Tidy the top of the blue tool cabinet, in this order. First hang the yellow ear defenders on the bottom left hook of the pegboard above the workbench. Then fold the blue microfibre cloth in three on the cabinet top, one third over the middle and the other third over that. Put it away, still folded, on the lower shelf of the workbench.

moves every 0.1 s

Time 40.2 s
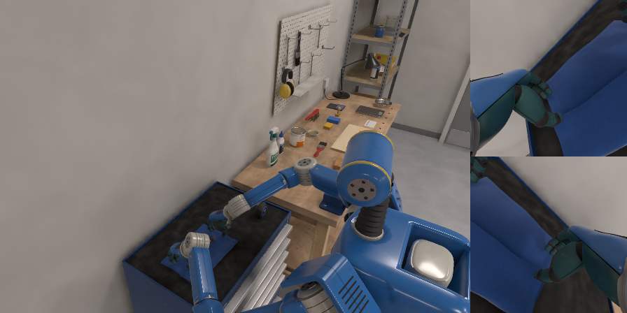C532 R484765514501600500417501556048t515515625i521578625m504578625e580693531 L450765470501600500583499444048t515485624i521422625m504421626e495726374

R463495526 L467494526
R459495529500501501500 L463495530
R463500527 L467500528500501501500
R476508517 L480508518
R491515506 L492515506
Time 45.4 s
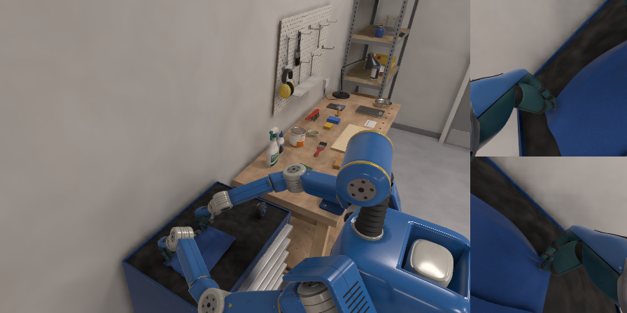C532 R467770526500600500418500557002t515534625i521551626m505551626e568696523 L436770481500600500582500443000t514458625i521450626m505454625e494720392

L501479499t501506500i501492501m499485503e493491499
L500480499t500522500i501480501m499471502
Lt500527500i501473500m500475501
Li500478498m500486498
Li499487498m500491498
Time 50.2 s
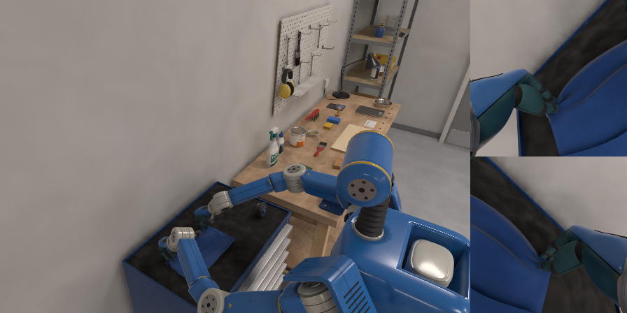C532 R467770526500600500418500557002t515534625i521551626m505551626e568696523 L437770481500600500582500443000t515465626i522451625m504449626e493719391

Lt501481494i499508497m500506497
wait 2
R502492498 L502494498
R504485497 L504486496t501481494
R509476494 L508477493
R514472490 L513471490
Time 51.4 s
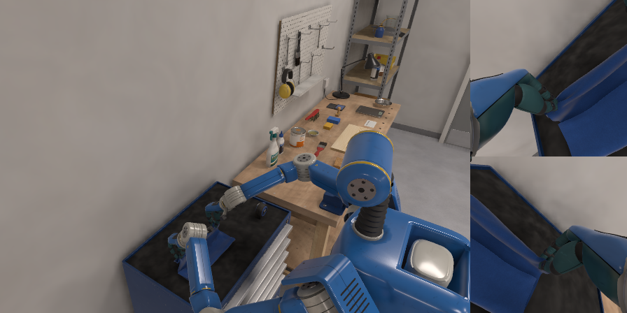C532 R480756517499600500418500557002t515534625i521551626m505551626e578688532 L449756473500600500582500443000t515461625i521454624m503449626e492722378

R529505480e514506506 L529504480
R527513482e513511504 L526513482e507511480
R523519484 L522519484
R516520489 L516521489
R510517493 L510518493
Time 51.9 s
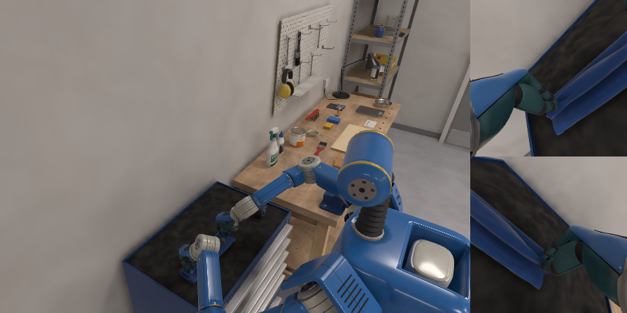C532 R492764509500600500418500557002t515534625i521551626m505551626e584692534 L461764464500600500582500443000t515461625i521454624m503449626e496728369

R504509497 L504510497
hold
R501500499
hold
hold
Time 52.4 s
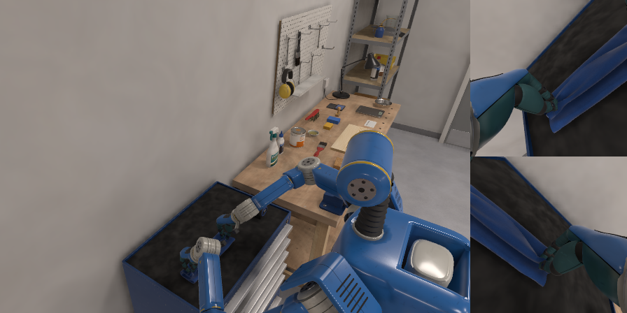C532 R493766508500600500418500557002t515534625i521551626m505551626e585694534 L461766464500600500582500443000t515461625i521454624m503449626e497730368

R501498499 L501498499
R501498499t501510497i500497498m499500498 Lt501490497i500498501m501501499
R502497499t501499499i500509500m499511500 L502498499t501504499i500487502m501490500
R503497499t501489500i500518501m500516500 L503498498t501514499i501478501m501479501
R503497498t501486500i499518500m500519500 L504498497t500520500i501478500m500483499
R504497497t500488500i500515499 L504498497t500516500i500483499m500487499
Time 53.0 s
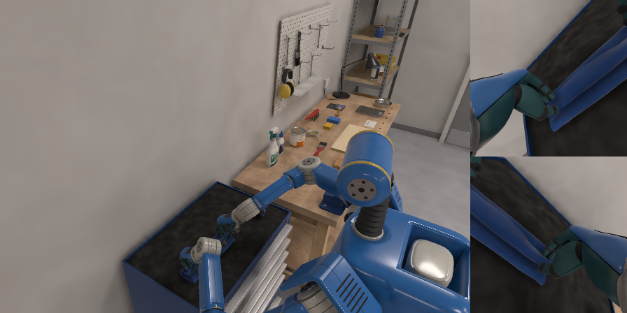C532 R493765508500600500418500557019t515529624i521563626m504563626e585693534 L462766464500600500582500443016t516468625i522439626m504435627e497730367

R506497496i500507499m500506500 L505498496t500508500i499492500m500495499
R507496495t500498500 L507498495i499497500m500498500
R508496494 L508498494
R509497494 L509499494
R511497492 L511499493
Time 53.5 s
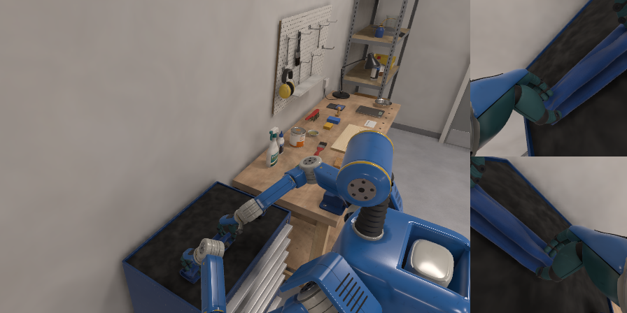C532 R496764506500600500418500557037t515521624i521573625m504572626e587693535 L465765462500600500582500443037t515479625i521427625m504427626e498731365

R514498491 L514498491
R516497489 L516497489
R516496489501500501500 L517496489500500501500
R511490490504499505500 L513489492503499505500
R505485493507499509500 L507482496506498510500
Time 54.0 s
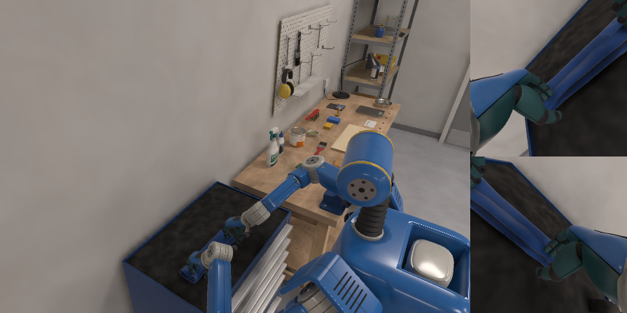C532 R503763502499600501418499557037t515521624i521573625m504572626e590693536 L471764458499600501582501443037t515479625i521427625m504427626e500733360

R500484496507499510500 L503481499507498511500
R498487498506499509500 L501484501506499509500
R499492499 L500490501
hold
hold
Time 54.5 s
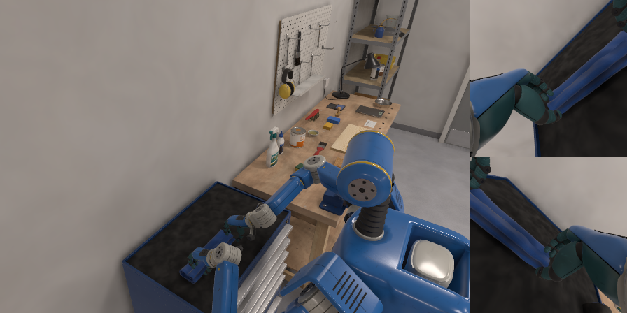C532 R502758501486599510418483555037t515521624i521573625m504572626e591693536 L472758458486599509582517446037t515479625i521427625m504427626e502734358

R500498499
hold
hold
R496499501499500498500t500495500i500505500m500506500 L498499503499500498500t500505500i500495500m500495500
R491500504497500495500t500493500i500507500m500508500 L494500507497500495500t500507500i500492500m500492500
R484502508494500491500 L489501511494500491500e487490521
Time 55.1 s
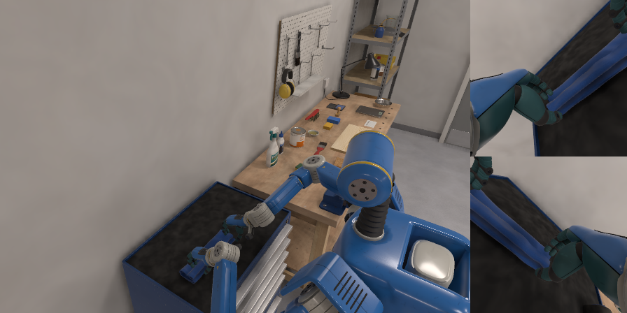C532 R500758501489599508418486555045t515517625i521577625m504577626e590693536 L471758459489599508583514445045t515483625i521423625m504423626e501733360

R481503509493500489500 L486503513493500489500e486487525
R484508506494500492500 L489508511495500492500i500499500
R492512503497500496500t500499500 L495513506497500496500
R500516499 L501516500
R505514497 L504514497500500500500
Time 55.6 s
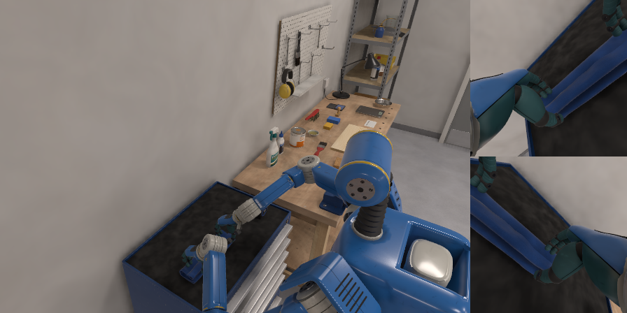C532 R494763504500600500417500556051t515514624i521580625m504580626e584692534 L467763463500600500583500445052t515486625i521420625m504419626e498730367

R509509495 L509509494
R512503493 L512504492
R514500491 L514500491
R515499490 L514499490
R515499490 L515498490
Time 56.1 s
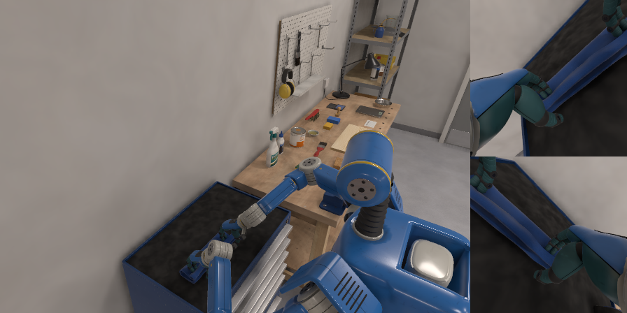C532 R500766501500600500417500556051t515513624i521580625m504580626e587694534 L472766460500600500583500445052t515486625i521420625m504419626e500733363

R515498491 L515498490
R515499491 L515499491
R514499491 L515499491
R514498491 L515498491
R513495492 L514496491
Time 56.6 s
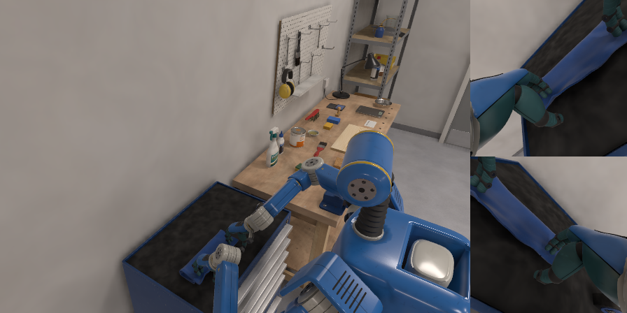C532 R506766497500600500417500556051t515513624i521580625m504580626e589695535 L479766456500600500583500445052t515486625i521420625m504419626e503735359

R509487494 L509488494
R503480498501500501500 L502480498501500501500
R493479506504500506500 L491479503504500506500e492493500
R487484512506500510500 L482484506506500510500
R486489514507500510500 L481488507507500510500
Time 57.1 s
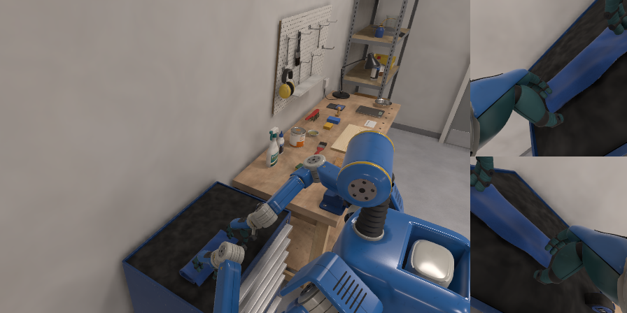C532 R506759498493600505417491555051t515513624i521580625m504580626e591692536 L477759456493600504583508445052t515486625i521420625m504419626e501733358

R489492510505500508500 L486492505506500508500
R494495505503500505500 L493495502
hold
hold
hold
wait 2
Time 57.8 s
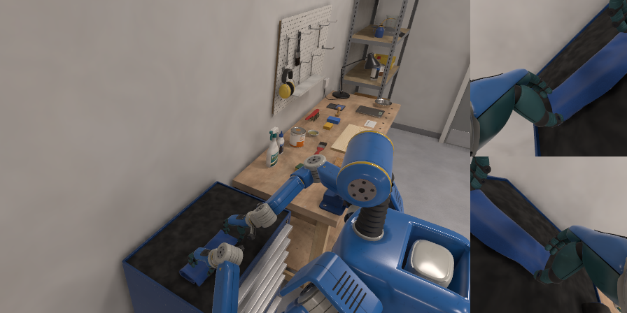C532 R502757501486598510418483555051t515513624i521580625m504580626e591693536 L473757457486599510582517446052t515486625i521420625m504419626e501733357

R500499499
R500500500
hold
hold
hold
R498500501500500499500t500505500i500495500m500495500 L498501502t500495500i500505500m500505500
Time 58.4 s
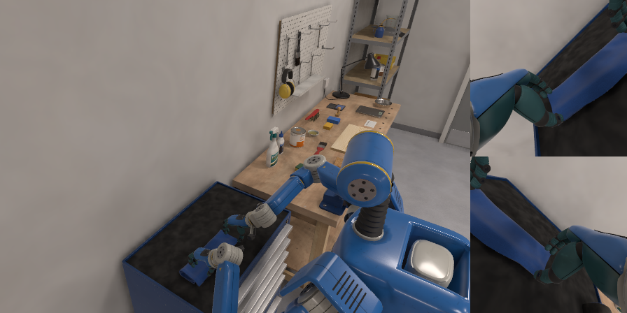C532 R502758501486598510418483555051t515513624i521580625m504580626e591693536 L473757457486599510582517446052t515486625i521420625m504419626e501733357

R494503503499500498500 L494503504499500499500
R489507506498500497500t500505500i500495500m500495500 L489507507498500497500t500495500i500505500m500505500
R487510508498500497500i500498500m500499500 L487510508498500497500i500502500m500501500
R490514507t500507499i500496499m500498499 L489515507499500498500t500493499i500504499m500502499
R494517504499500499500t500502500i500498500 L495518503t500498500i500502500
